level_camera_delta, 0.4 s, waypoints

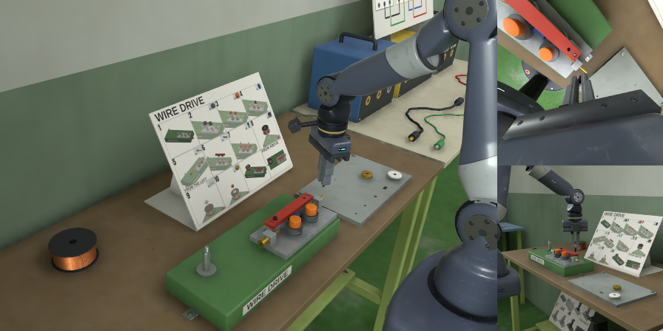R 206 582 975, 0 100 0, -35 0 94, 8. Base. Camera 719, 2 49 87, 100 -4 0

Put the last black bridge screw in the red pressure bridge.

R455504475500462501492 B500500500
